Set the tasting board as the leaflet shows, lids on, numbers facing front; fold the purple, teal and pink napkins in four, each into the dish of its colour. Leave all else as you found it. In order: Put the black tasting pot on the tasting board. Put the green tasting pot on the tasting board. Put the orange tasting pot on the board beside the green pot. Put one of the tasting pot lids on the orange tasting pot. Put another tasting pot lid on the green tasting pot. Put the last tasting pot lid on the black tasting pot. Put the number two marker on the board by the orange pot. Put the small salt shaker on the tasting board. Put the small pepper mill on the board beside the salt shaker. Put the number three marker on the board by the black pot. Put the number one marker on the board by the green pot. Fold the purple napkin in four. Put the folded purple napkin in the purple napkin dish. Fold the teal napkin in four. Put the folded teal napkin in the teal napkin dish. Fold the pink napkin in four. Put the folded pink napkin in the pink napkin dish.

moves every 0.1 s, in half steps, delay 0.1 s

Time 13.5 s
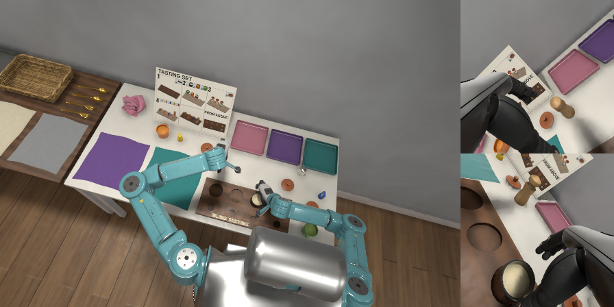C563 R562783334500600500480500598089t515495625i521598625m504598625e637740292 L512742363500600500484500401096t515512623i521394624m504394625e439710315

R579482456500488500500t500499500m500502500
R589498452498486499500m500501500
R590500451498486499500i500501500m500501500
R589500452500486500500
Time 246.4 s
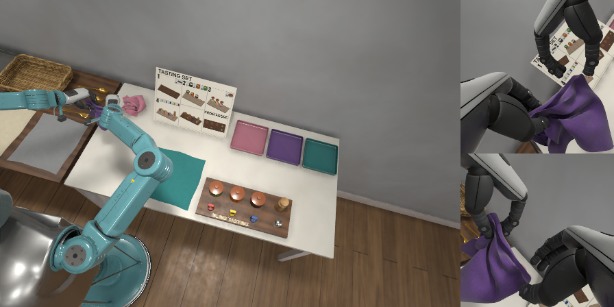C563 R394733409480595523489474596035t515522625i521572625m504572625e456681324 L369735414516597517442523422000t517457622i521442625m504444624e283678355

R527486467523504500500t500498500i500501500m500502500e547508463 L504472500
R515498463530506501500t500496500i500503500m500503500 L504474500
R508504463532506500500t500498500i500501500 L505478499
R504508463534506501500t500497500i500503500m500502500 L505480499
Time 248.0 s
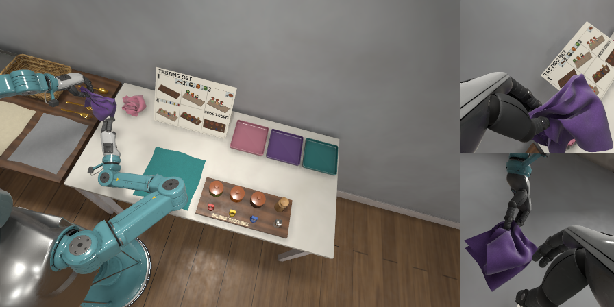C563 R396733387489539591501408539051t515514625i521580625m504580625e468717314 L373714413517597514445522419000t517457622i521442625m504444624e286669352

R473508491533506499500t500499500i500501500m500501500e456540523 L502466501495496497500
R471508494535506500500e452536525 L502466501495496497500
R471510494536506498500t500499500i500501500m500501500e449538523 L502466501495494497500
R469510493533506499500e449538519 L502468501495494497500
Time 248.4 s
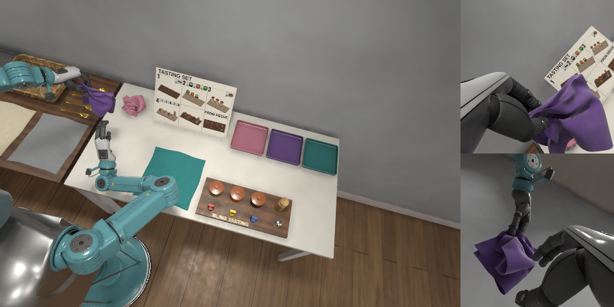C563 R389734386494511599501401512053t515513625i521581625m504581625e459726318 L373706413519598511448520417000t517457622i521442625m504444624e287667352

R471508494533506499500t500499500i500501500e449534516 L501468498495496497500
R475506495529504498500 L500470500497498498500
R479506497523504500500e463530504 L500476500498498499500
R485504498516504500500e476528497 L502484501498498499500
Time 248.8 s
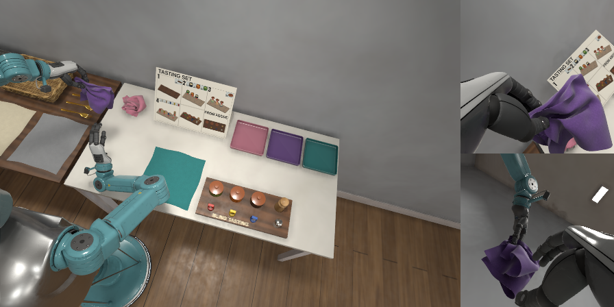C563 R384735384497489599500401489054t515512625i521581625m504581625e449733321 L373699413520598509451518415000t517457622i521442625m504444624e289665351

R491504499510502499500e487522495 L502490501498498499500
L500494500
hold
L500500500
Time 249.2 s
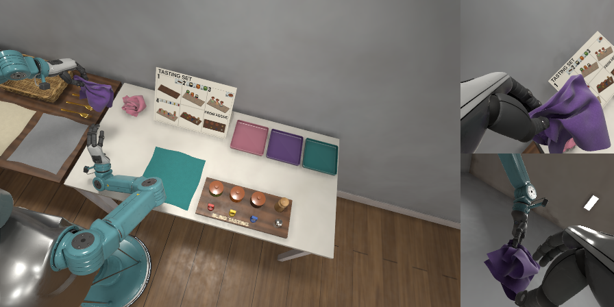C563 R382735384499482598500402482054t515512625i521581625m504581625e445738321 L374697413521598508452517414000t517457622i521442625m504444624e290665350

hold
R500500500
hold
hold
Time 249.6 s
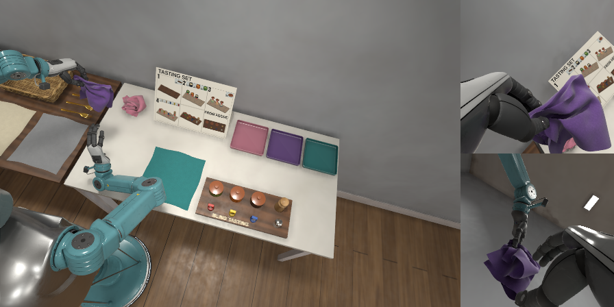C563 R382735384499483598500402483054t515512625i521581625m504581625e446738321 L374697413521598508452517414000t517457622i521442625m504444624e290665350

hold
hold
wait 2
R502500501503500499500
R502498504506500497500t500499500m500501500
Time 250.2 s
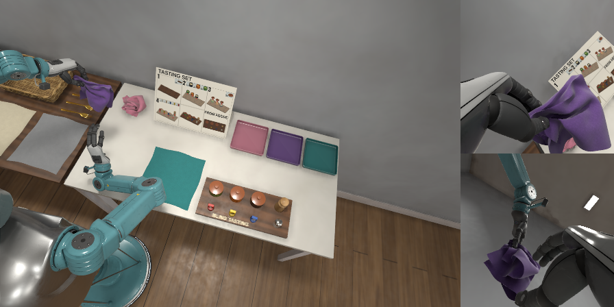C563 R382735384499483598500402483054t515512625i521581625m504581625e446738321 L374697413521598508452517414000t517457622i521442625m504444624e290665351

R505498508512498491500
R507496511517496487500i500501500
R511496513522494483500
R511496516526494480500t500499500m500501500
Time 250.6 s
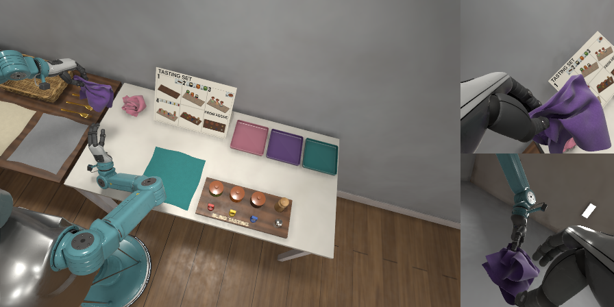C563 R383734385496475597495403474055t515512625i521582625m504582625e446737321 L374697413521598508452517414000t517457622i521442625m504444624e290665351

R511494516528494480500i500501500
R510492518528492480500t500499500i500501500
R512492519528492480500
R512492519528494480500t500499500i500501500m500501500e490498506
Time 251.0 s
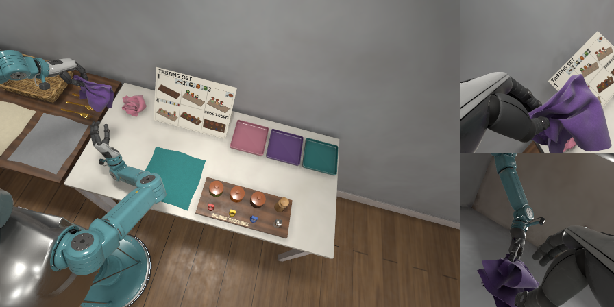C563 R385732389486457589483412455057t515511625i521583625m504583625e445734323 L374697413521598508452517414000t517457622i521442625m504444624e290665351

R512494519529494478500
R512494519527494479500t500499500i500501500m500501500
R511490521526494480500
R508486521522494483500
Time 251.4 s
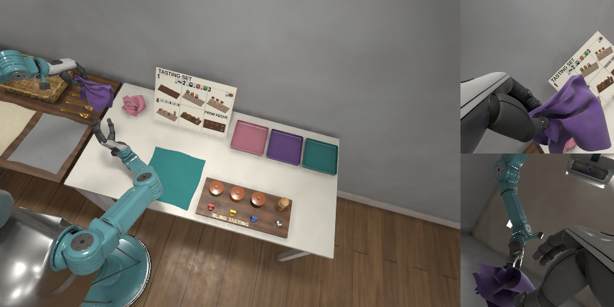C563 R387730392474442578473427437059t515510625i521583625m504584625e442733325 L374697413521598508452517414000t517457622i521442625m504444624e290665351

R499480525516496489500
R493476528510498494500e466502510
R488474532504500498500e467502508
R486474531
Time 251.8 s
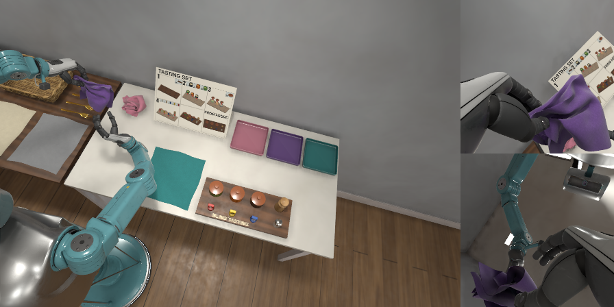C563 R387726397466435568469439427059t515510625i521584625m504584625e435732328 L374697413521598508452517414000t517457622i521442625m504444624e290665351

R487474525
R492482518
R497492510
hold
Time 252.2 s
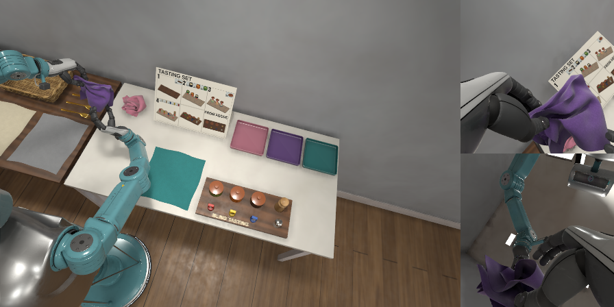C563 R384721402466435568469439427059t515510625i521584625m504584625e430731330 L374697413521598508452517414000t517457622i521442625m504444624e290665351

R500500500
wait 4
R499498502
R496494502t500503500i500497500m500497500
R494492503i500498500m500499500
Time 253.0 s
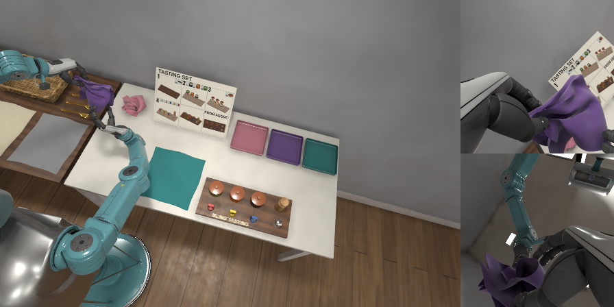C563 R384721403466436569469439427059t515510625i521584625m504584625e429731330 L374697413521598508452517414000t517457622i521442625m504444624e290665351

R495494501t501512499i500492500m500496500
R497496501t500503500i500497500
Rt500507499i500494499m500496499
Rt500497500i500501500m500499500
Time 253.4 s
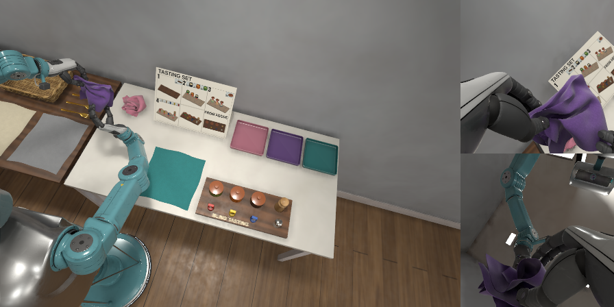C563 R383719403466436569469439427047t515518624i521578625m504581625e429730331 L374697413521598508452517414000t517457622i521442625m504444624e290665351

Rt500501500i500498500m500498500
Rt500501501i500498501m500496501
Rt500502500
Rt500505500i500497500m500499500
Rt501514498i500491499m500496499
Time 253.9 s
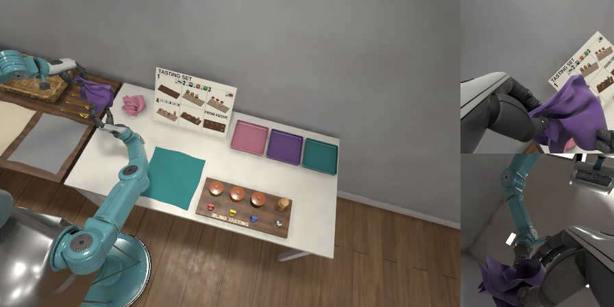C563 R383719403466436569469439427042t515518625i521575626m504576626e429730331 L374697413521598508452517414000t517457622i521442625m504444624e290665351

Rt501523495i499486497m500493498
Rt500499500i500498500m500498500
Rt499496501i500501500
Rt500501500i500497500m500498500
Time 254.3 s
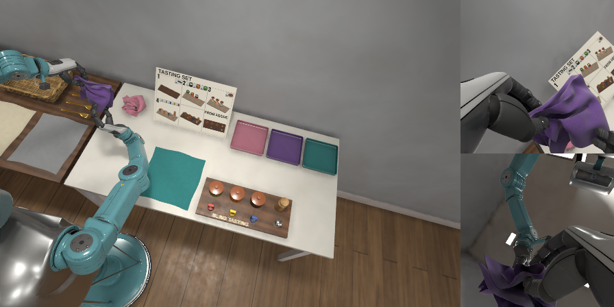C563 R383719403466436569469439427018t516535622i521565624m504571624e429730331 L374697413521598508452517414000t517457622i521442625m504444624e290665351

Rt501518495i500487497m500493498
Rt502525491i499484495m500491497
Rt502520493i500487496m500492498
Rm500494499
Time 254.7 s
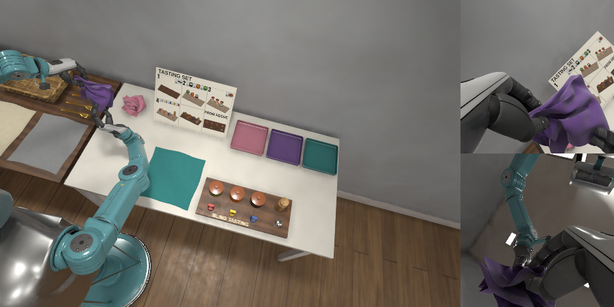C563 R383719403466436569469439427004t516543620i521557622m504566623e429730331 L374697413521598508452517414000t517457622i521442625m504444624e290665351

Ri500492498
Rt501511496i499490497m500497500
Rt501511495i499488496m500497500
Rt502512495i499487496m500496500
Rt502513495
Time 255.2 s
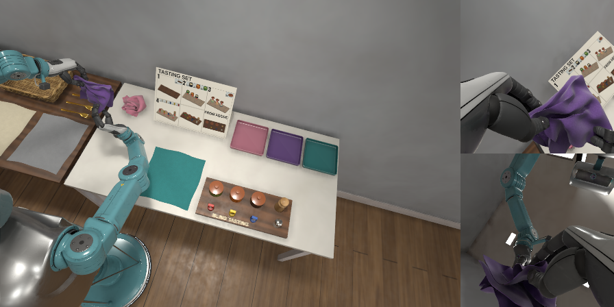C563 R383719403466436569469439427000t516545620i521557623m504560622e429730331 L374697413521598508452517414000t517457622i521442625m504444624e290665351

Ri499486495m500497500
Rt502515494i499486494m500497499
Ri499485494m500496499
Rt502515493i499484494
hold
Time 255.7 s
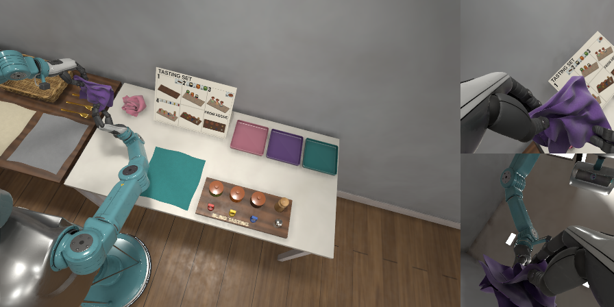C563 R383719403466435569469439427000t515546621i520557625m504556623e429730331 L374697413521598508452517414000t517457622i521442625m504444624e290665351

Rt503516493
Ri500483493m501496499
hold
R500500500496500500500t503517492 L500502500
R499498497490502501500i497483493m500496498 L497504501
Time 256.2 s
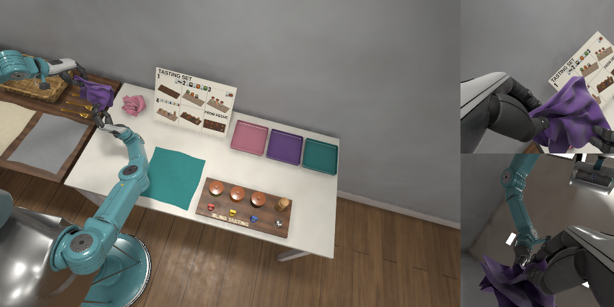C563 R383719403466436569469439427000t516546621i523556625m505556623e429730331 L374697413521598508452517414000t517457622i521442625m504444624e290665351

R500494496485504503500 L495508501
R501492494480504502500 L494512503
R501490491473506503500t503517492 L492516505
R499490490467506504500 L491516504
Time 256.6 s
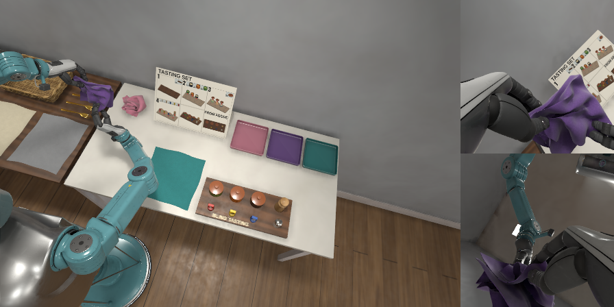C563 R383718403469445577468429437000t515546621i520557625m504555623e438728329 L373699414521597508452518414000t517457622i521442625m504444624e289665351

R499488490466506503500i500482492 L492516502
R499488490466506503500 L489518503
R499488490466506503500 L490518506
R499488490466506503500 L490518506t500485494i499515495m500505498e493502500
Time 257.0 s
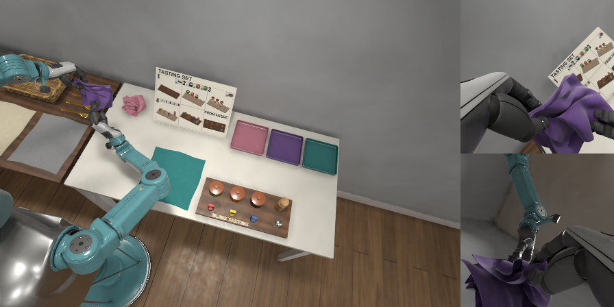C563 R383717401475465591467415459000t515547621i521557625m504556623e451724325 L371703414521597508452518414000t517457622i521442625m504444624e287667351

R498488492466506503500 L491518504t499490496i500511496m500504498
R500486493467506504500 L494512503t499492497i500510497m500503499
R499488495467506504500e523482488 L496508502t499500499i500503498m500497500
R499488495467506504500e518480492 L495504501t498506501i500499499m500496500
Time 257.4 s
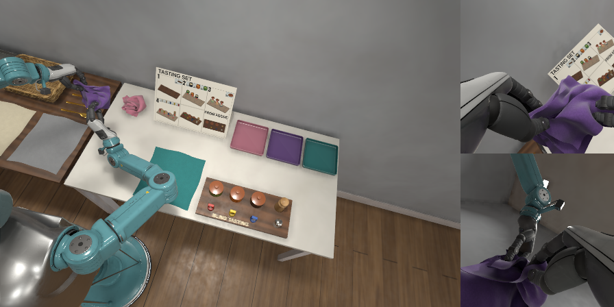C563 R383715400480488597468407482000t515547621i521557625m504556623e459721321 L369706415521597508452518414000t517458623i521442626m504444625e285668351

R499490495467506504500e518480492 L492502502498498499500t498515501i500490500m500489500
R499488495467506504500e515480495 L483494501494496494500t499510502i500494501m500496501
R499486495467506504500e514474496 L470484499489496487500t500511501i500491501m500492501
R500484493466506503500 L460478497486494485500t500504500i500497500m500498500
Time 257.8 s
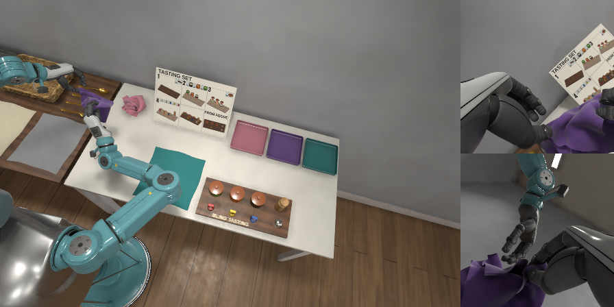C563 R383714399484512598470405507000t515547621i521557625m504556623e462717319 L367706415523597506454516413019t515470624i521436625m504436625e283668351

R500484493465508505500 L455476497486494485500t500508500i500492500m500492500
R500486493465508505500 L459480499486494485500t500502500i500498500m500498500
R499486495465506505500 L462484498487494483500t500507500i500494500m500493500
R500488496466506503500e498454508 L465490496487492483500t500503500i500498500m500497500
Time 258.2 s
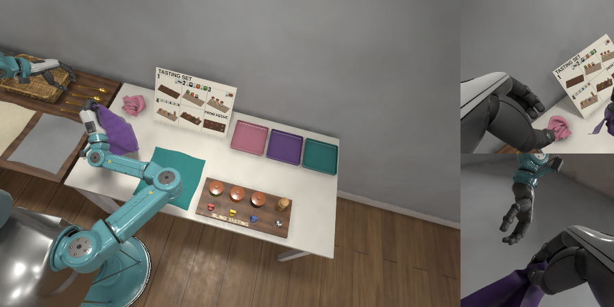C563 R383711397489536593474409532000t515547621i521557625m504556623e464711319 L358701415535594498459513409030t515476624i521430626m504430626e275670350

R499488497466508503500e497450510 L470496492487492483500t500508500i500492500m500492500
R499490497463508504500e495452509 L475508487488494481500t500503500i500497500m500498500
R498490496463506504500e490454508 L475520483488492477500t500507500i500493500m500493500
R498490496465506505500e491452507 L477530480488492472500t500503500i500498500m500498500
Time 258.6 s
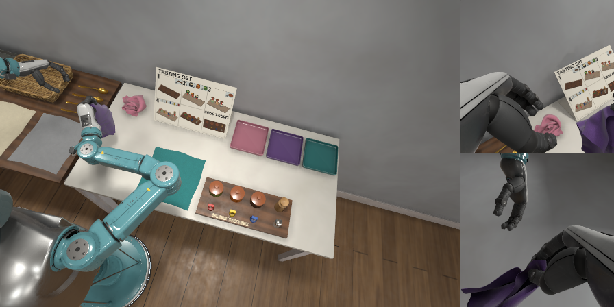C563 R383710396492558581478419555000t515547621i521557625m504556623e463701321 L352701412547588492466510407042t515481624i521424626m504424626e266673348

R498490496465508505500e491456507 L479538476488492472500t500507500i500494500m500494500
R499490497466508503500 L485542475490492473500t500503500i500498500m500498500
R499492497466508503500 L486542476490492473500t500505500i500495500m500495500
R500492500465508505500 L486542476490492473500i500497500m500497500
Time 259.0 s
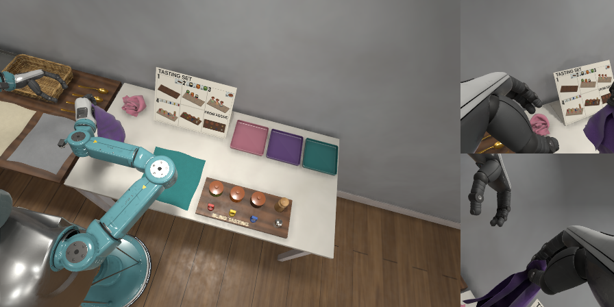C563 R383709395494576565483435574000t515547621i521557625m504556623e461692323 L349708407564576489474509404053t515487624i521420626m504419626e255680344

R500492500465506505500 L486540476492492474500t500504500i500496500m500496500e462528478
R498494499463506504500 L488540477492492474500t500503500i500497500m500497500e468526479
R498494499466508503500 L488540477492492474500t500503500e471526478
R498494499466508503500 L488540477489492475500t500503500i500497500m500497500
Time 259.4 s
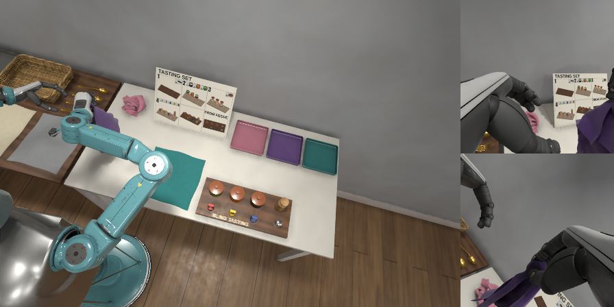C563 R383708393494590543489456589000t515547621i521557625m504556623e457686324 L347716402578561490481507402061t515491624i521415626m504415626e247687340

R500492500465506505500 L489540475490492473500
R500494500465506505500e476478509 L489540475492492474500t500503500i500497500m500497500
R500494500466506503500 L489540475491494476500
R498494499468506502500 L491538476491494476500i500498500
